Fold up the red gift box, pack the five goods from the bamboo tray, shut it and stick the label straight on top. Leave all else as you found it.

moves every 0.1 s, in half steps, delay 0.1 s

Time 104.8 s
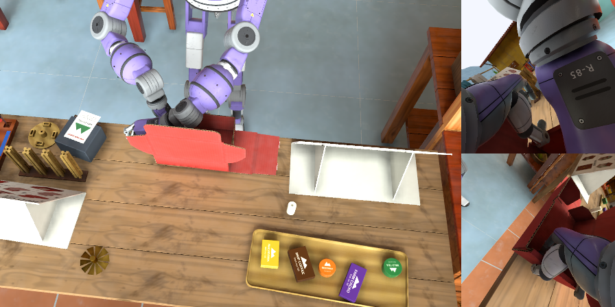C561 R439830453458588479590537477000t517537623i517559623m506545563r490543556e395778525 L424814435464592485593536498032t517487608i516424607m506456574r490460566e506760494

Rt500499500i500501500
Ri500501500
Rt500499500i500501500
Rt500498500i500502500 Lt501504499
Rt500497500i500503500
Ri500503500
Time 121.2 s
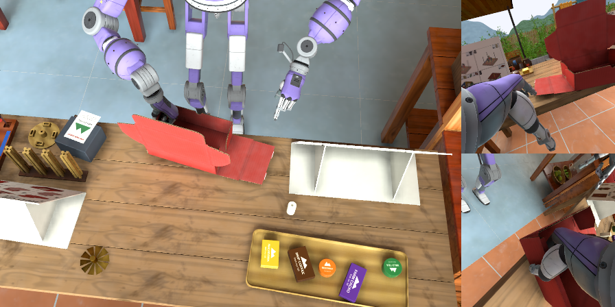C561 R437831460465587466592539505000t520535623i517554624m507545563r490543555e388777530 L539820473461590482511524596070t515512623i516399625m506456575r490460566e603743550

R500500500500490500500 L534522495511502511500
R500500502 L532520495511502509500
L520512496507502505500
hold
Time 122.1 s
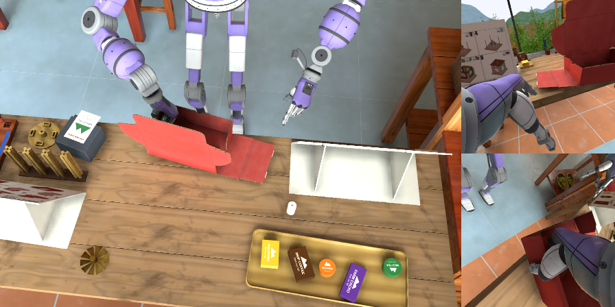C561 R437831460467587464592539511000t521535623i517554624m507545563r490543555e387776530 L546825472454588490511517598070t515512623i516399625m506456575r490460566e603743550

R478502502 L478500502
R468502503 L466500503
R466500503 L464500505
R464500503 L466500505
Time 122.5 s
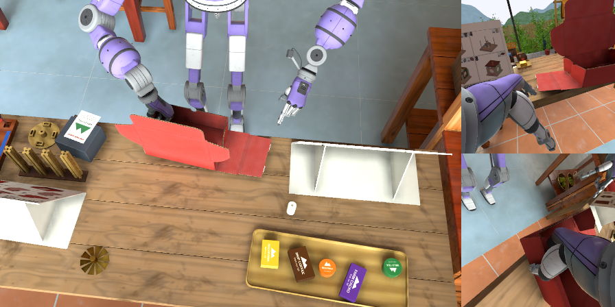C561 R432831461468587464592539511000t520535623i517554624m507545563r490543555e385775532 L540825472454588490511517598070t515512623i516399625m506456575r490460566e602744549

R466500503t494530485i507467479 L468500503
R474500502 L474500502
R488500501 L488500501
hold
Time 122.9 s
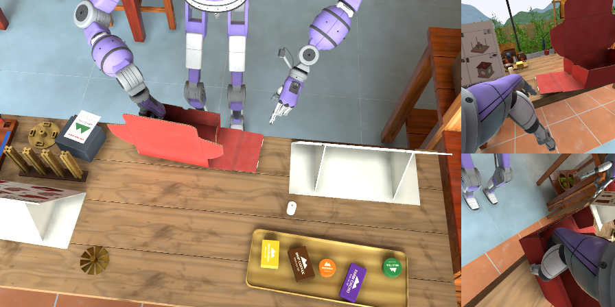C561 R426831461468587464592538511000t519535623i517554624m507545563r490543555e381774534 L534825473454588490511517598070t515512623i516399625m506456575r490460566e602746547

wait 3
R502500502t494531485
R502496504
Rt493530486 L502498502
hold
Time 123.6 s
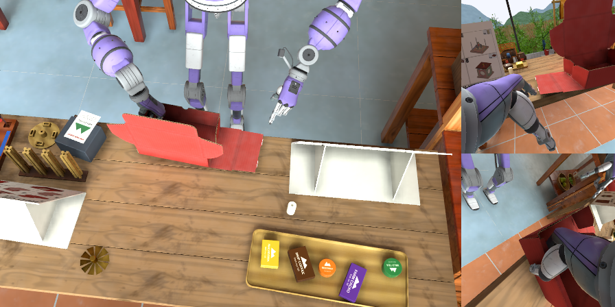C561 R426830462468587464592538511000t519535623i517554624m507545563r490543555e381773535 L534825473454588490511517598070t515512623i516399625m506456575r490460566e601747547

L500500500
hold
R500500502
R500502502 L500510476496506504500
R500506502t493531485 L499524444489514509500
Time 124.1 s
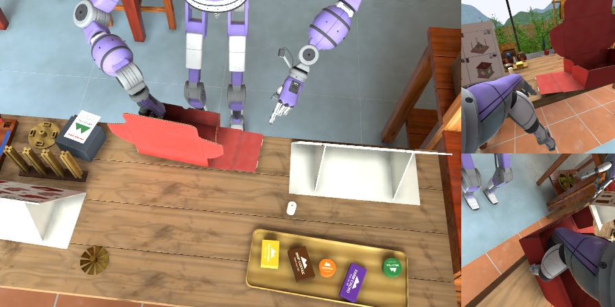C561 R426830462468587464592539511000t519535623i517554624m507545563r490543555e381773535 L535825473454588490511517598070t515512623i516399625m506456575r490460566e602746547

R500510500 L500534432485516511500
R500510500 L499538442487514513500
R500512500 L496540460491510513500
R498516500 L494544476495506512500e465564495
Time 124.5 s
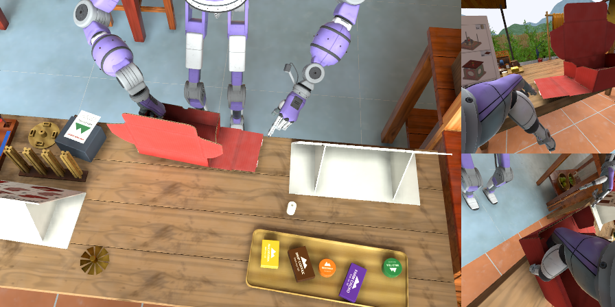C561 R426831462468587463592538511000t519534623i517553624m507545563r490543555e381774535 L534831461446583488520527594070t515512623i516399625m506456575r490460566e596758542

L495534488499502510500
Rt501533484i506470482
L498502498
hold
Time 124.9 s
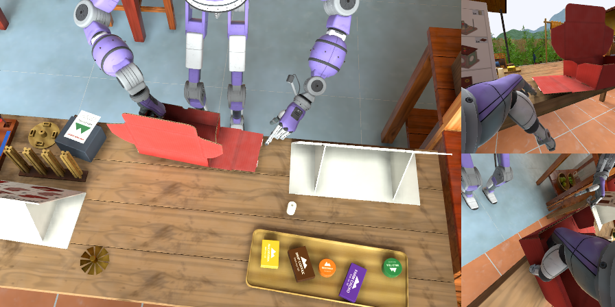C561 R426831462468587463592538511000t519534623i517553624m507545563r490543555e381774535 L533837458439579488521530593070t515512623i516399625m506456575r490460566e591768542

hold
hold
R498518502 L488500499
L476500500500502502500
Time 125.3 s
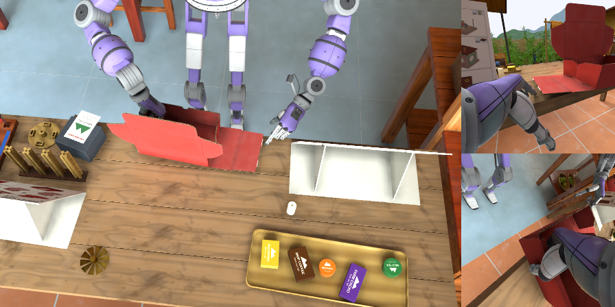C561 R426831462468587463592538511000t520534623i517552624m507545563r490543555e381774535 L532838458440579488521530593070t515512623i516399625m506456575r490460566e591768542

R498520502 L476494500502502500500
L478486498504500496500
L476472498505498490500i500495498
L466460501507496483500i501494498
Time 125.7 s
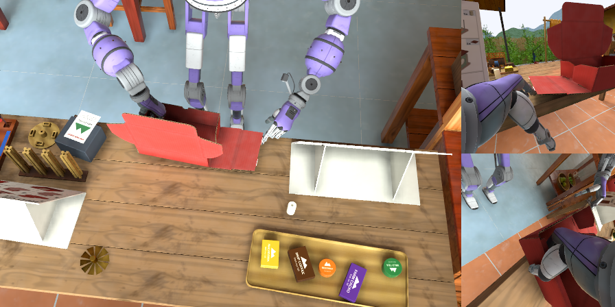C561 R426831462468587463592538511000t521533623i517552623m507545563r490543555e381774535 L528835458441580489521528594070t515512623i515399625m506456575r490460566e591767540

L464452501504494476500i501493498
L462450503499494472500i500493497e510432451
R496518502 L455452508495492470500i500494498e501460466
L445458515489494471500e492488473
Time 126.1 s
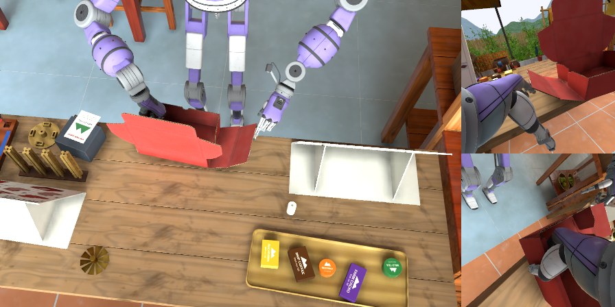C561 R426831462468587463592538511000t521533623i517552623m507545563r490543555e381774535 L520825459457589487521524595073t515512623i515393623m506456575r490460566e594753531

L437464516482496476500i501499500
L433472514474496484500
L437480512471496489500i501502501
L445486509471494493500i501503501
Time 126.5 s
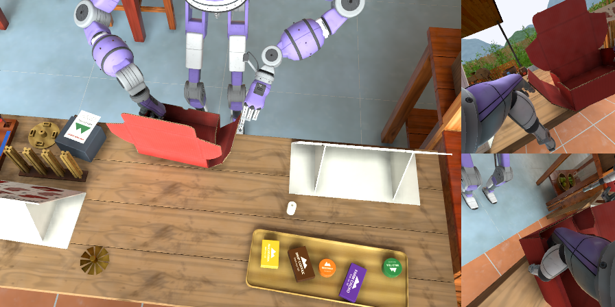C561 R426831462468587463592538511000t521533623i517552623m507545563r490543555e381774535 L508818462472592471521535591074t515513623i515391622m506456575r490460566e591754526

L466494503482496498500i501503501
L486500499
Li500501501
hold
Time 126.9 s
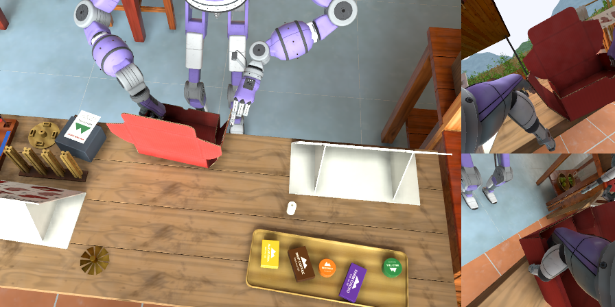C561 R426831462468587463592538511000t521533623i517552623m507545563r490543555e381774535 L502816462474588461519544588072t515513623i516394623m506456575r490460566e587762525

hold
L500502498500500498500
Li500501500
hold
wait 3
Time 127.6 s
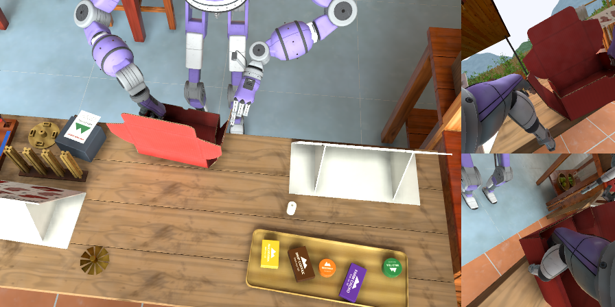C561 R426831462468587463592538511000t521533623i517552623m507545563r490543555e381774535 L502816462475588461519544587072t515513623i515396624m506456575r490460566e587762525

hold
Li500501500
Li501502501
Li501503501
Li501504501
Li500504501
Li500503501
Li500503501
hold
hold
Li500501500
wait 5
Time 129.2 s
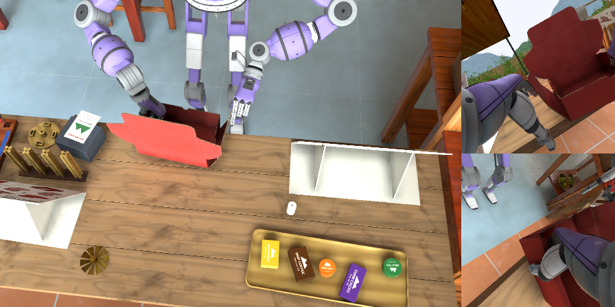C561 R426831462468587463592538511000t521533623i517552623m507545563r490543555e381774535 L502816462475588461519544587067t515512623i515405626m506456575r490460566e587762525

hold
hold
hold
Li500501500
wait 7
Li501501500
hold
hold
Li500500501
hold
hold
Li500501500
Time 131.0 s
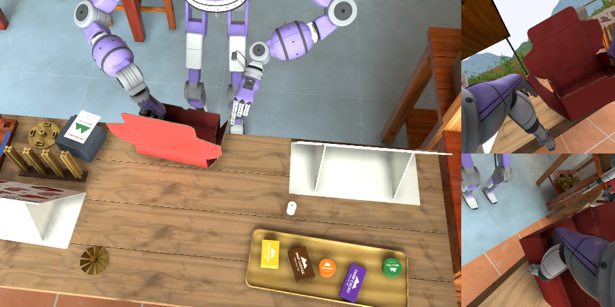C561 R426831462468587463592538511000t521533623i517552623m507545563r490543555e381774535 L502816462475588461519544587067t515512623i516406627m506456575r490460566e587762525

Li500500499
Li500498499
Li500497499
Li500497500
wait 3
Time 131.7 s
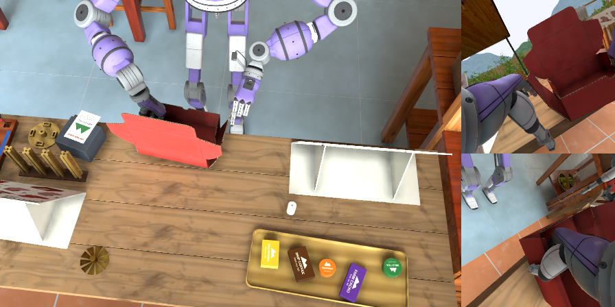C561 R426831462468587463592538511000t521533623i517552623m507545563r490543555e381774535 L502816462475588461519544587068t515512623i515403626m506456575r490460566e587762525

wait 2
Li500499499
hold
Li500498499
hold
Li500500501
Li500501501
Li500503501
